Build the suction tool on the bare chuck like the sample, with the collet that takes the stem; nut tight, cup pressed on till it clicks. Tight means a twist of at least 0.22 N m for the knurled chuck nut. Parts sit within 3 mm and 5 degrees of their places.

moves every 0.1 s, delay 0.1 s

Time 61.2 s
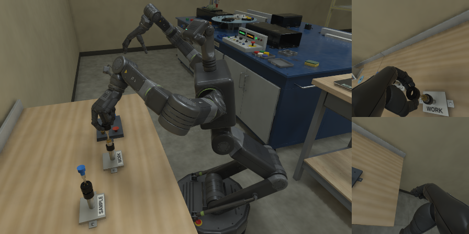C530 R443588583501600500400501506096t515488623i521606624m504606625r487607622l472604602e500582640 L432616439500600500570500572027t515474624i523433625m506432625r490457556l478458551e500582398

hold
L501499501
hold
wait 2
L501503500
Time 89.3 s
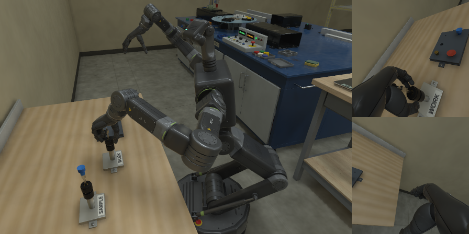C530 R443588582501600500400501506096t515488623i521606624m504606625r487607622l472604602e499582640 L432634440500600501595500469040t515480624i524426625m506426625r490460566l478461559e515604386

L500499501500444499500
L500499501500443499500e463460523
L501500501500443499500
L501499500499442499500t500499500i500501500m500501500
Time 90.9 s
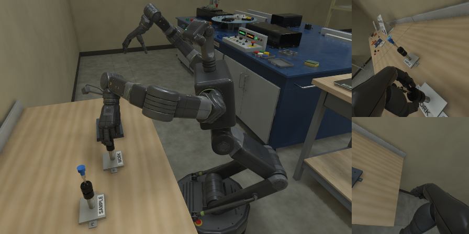C530 R443588582501600500400501506096t515488623i521606624m504606625r487607622l472604602e499583640 L432634439499600500503500600027t515477624i525435626m506435625r490460566l479461560e486578409

L501499501500502500500i498512496r500500497l501500497
L501499500500506500500i498514496m500514495r500500497
L501499500500520500500r500500497l501499498
L501499500500539500500r500500497l500500498e523509478
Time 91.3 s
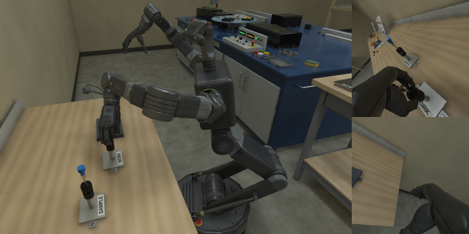C530 R443588583501600500400501506096t515488623i521606624m504606625r487607622l472604602e499583640 L432634440500600500507500600025t515474624i524433625m505434625r490460562l479461556e487578408

L501499500501551501500
L501499500501555501500t502474491r500499497l500500498
L501500501500555500500
L501500501499555500500
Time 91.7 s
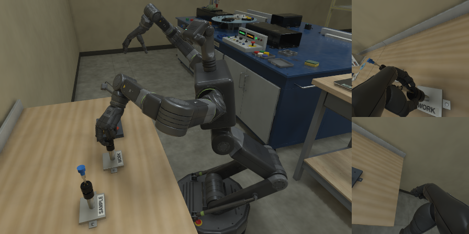C530 R443588582501600500400501506096t515488623i521606624m504606625r487607622l472604602e500583640 L432634440500600501565499576025t515474624i525434625m506434625r490460559l479460553e498586397

L501499501500555501500r499499499l500499499
L501499501500555501500
L501499501500553500500
L501499501500552500500i497514496r500499499l500499499
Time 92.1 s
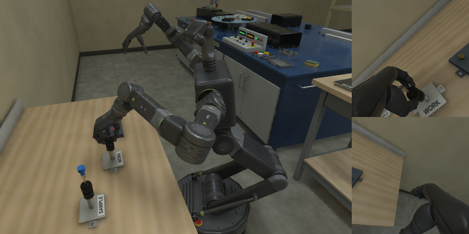C530 R443588582501600500400501506096t515488623i521606624m504606625r487607622l472604602e499583640 L432634439500600501600500509025t515474624i525434625m506434625r490459557l479459552e512601387

L502499501500551501500
L502499501500550501500
L502499501500551500500e489492504
L502499501500553500500
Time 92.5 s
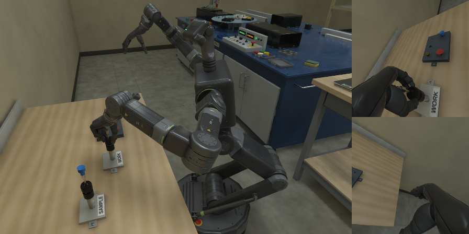C530 R443588582501600500400501507096t515488623i521606624m504606625r487607622l472604602e499583640 L432634440500600501585500448025t515474624i524433625m505434625r490458556l478458551e515606386

L502499501500555500500t499474491r500499500
L503499502500556500500
L504499502500548500500t493475491i499516495m501512495e465483517
L504499502500529500500t489474491m501510495e480489511
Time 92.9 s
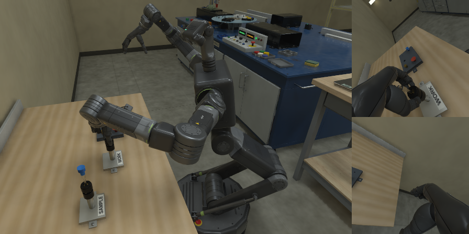C530 R443588582501600500400501507096t515488623i521606624m504606625r487607622l472604602e500582640 L431634440500600501518501402024t523473624i523432626m505437625r490457556l478458551e504600390

hold
Lt486474490
Lt485474490m501511495
Lt487478493i498512497m501510496
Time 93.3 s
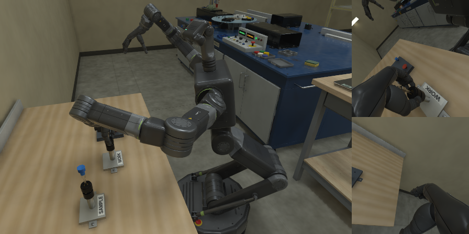C530 R443588582501600500400501506096t515488623i521606624m504606625r487607622l472604602e500582640 L431634440499600502494502400023t524473624i524433625m505436625r490457556l478458551e499597393

L503499501499497499500t495491498i499505499m501504499
L503499501499492499500t505500500i500500499m500499500
L503499501499492500500t504500500i500499500
L503498500499495500500t503500500i500498500m500498500
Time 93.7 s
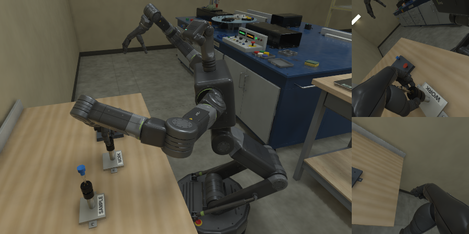C530 R443588582501600500400501506096t515488623i521606624m504606625r487607622l472604602e500582640 L431634440500600501500501400026t521475624i524432625m505435625r490457556l478458551e500598392

L502491500t502501499i500498500m500498500
L501483501t501504500i500496500m500496500
L501471501t496510500i500491500m501489499r500502504l500500503
L500463502t494502501i500498500m501496500r500501503l500501504
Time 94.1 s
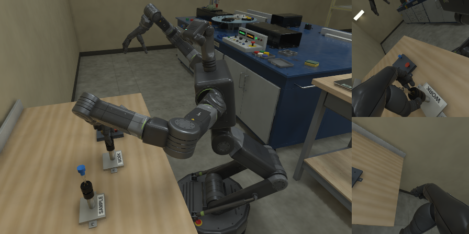C530 R443588582501600500400501506096t515488623i521606624m504606625r487607622l472604602e500582640 L432632440500600501504501400030t524476624i524430625m504432626r490457556l478458551e501597392

L498464514500495500500t494505500i500496500m501494500r500502507l501502506
L495470531500489500500t496502500i500499500m501499500e492482509
L492488546500484500500t497508500i500492500m501493500r500501505l500500502e494484508
L490504553500481500500t498501500i499499500m501499500r500500502l500500502e493487508
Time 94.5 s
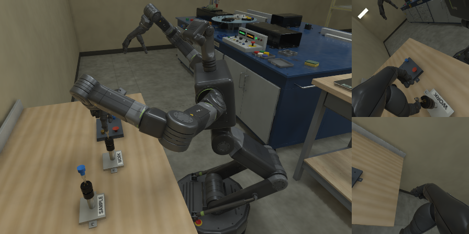C530 R443588582501600500400501506096t515488623i521606624m504606625r487607622l472604602e500582640 L431617445500600501511501401045t517483624i524424625m506423625r490460563l479460557e498592395

L490515556500479500500t499503500i499496500m500496500r500500502
L491518556500479500500t500499500i500501500m500501500
L491519556500480500500t500499500l500501501
L491519556501480501500t500498500e482480521
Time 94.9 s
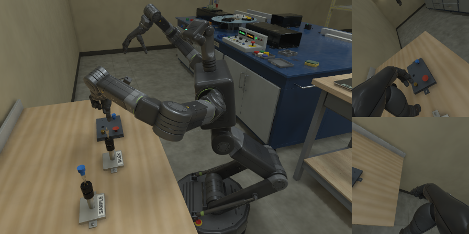C530 R443588583501600500400501506096t515488623i521606624m504606625r487607622l472604602e500582640 L426621468501600500538500408052t515487624i523420625m506420625r490460566l478460559e494587399

L491518556501480501500t500498500i500501500e480474528
L490517556500479501500t500491499i499504499m500504499r500500498l501500499e478470535
L490518554500479501500t500497500i500504500m500504500r499500500l501500500e475474540
L491519553501480501500t500497500m500502500r499500500e473480544
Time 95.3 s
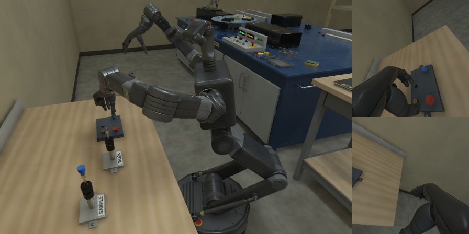C530 R443588583501600500400501506096t515488623i521606624m504606625r487607622l472604602e500582640 L423628488501600500560500420048t515484624i524421625m506421625r490460566l478461560e485577410

L492521550501482501500t500490498i500506499m500505499r500500498l500500498
L492522545500483501500t500498500i500503500m500503500r501500500l500499500
L494520533500488501500t500496500i500503500m500503500l501500500e481494537
L498518519501493500500t500503501i500499501m500499501l500500501e484507519
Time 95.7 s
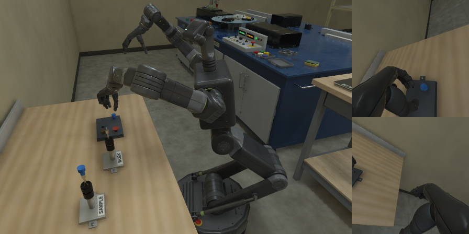C530 R443588583501600500400501506096t515488623i521606624m504606625r487607622l472604602e500582640 L418638511500600500581500442032t515475623i524428625m506428624r490460565l479461558e475569430

L499512507501497500500t500497500i500502500m500502500e490509506
L500506501t500502500i500501500m500501500e495506502
L501502500
hold
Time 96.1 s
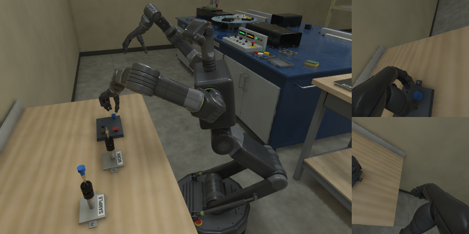C530 R443588583501600500400501506096t515488623i521606624m504606625r487607622l472604602e500582640 L417643516500600501585500447031t515475624i524429625m506429625r491460566l479461559e471571435

hold
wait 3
L500499498
hold
L501499498
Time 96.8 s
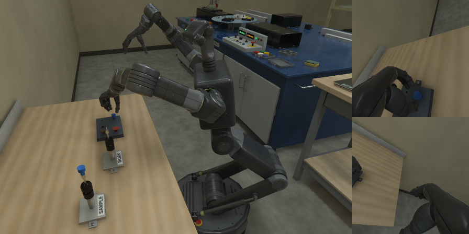C530 R443588583501600500400501506096t515488623i521606624m504606625r487607622l472604602e500583640 L418644516500600501585500447034t515478624i524429625m506429625r491460566l478461559e471571435

hold
hold
hold
L500508499
L500516500t500498500i500502500m500502500
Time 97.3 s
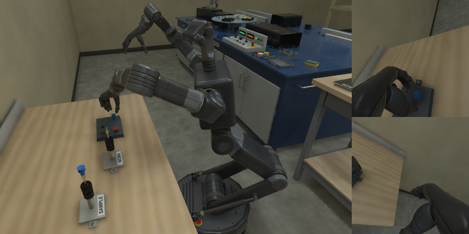C530 R443588583501600500400501506096t515488623i521606624m504606625r487607622l472604602e499583640 L418644516500600501585500447034t515478624i524429625m506429625r491460566l478461559e471571434

L501520500t500499500i500501500m500501500
L501516500t500494499i500503499m500502499r499500499l500500499
L502510499t500497500i500504500m500504500r499500500l501500500
L502504499t500497501
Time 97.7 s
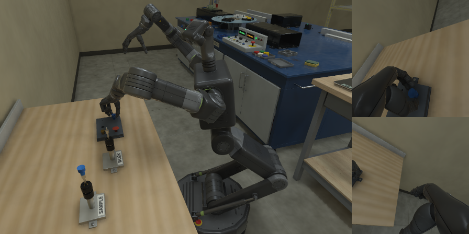C530 R443588583501600500400501506096t515488623i521606624m504606625r487607622l472604602e499583640 L417651516500600501585500447030t515475624i524431625m506430625r490460566l478461559e469574435

L501500499500499501500t500498501i500503501m500503501r500500501l500500501
Lt500497500i500504500m500504500
L500499500500499500500t500495500i500505500m500505500
Li500506500m500505500
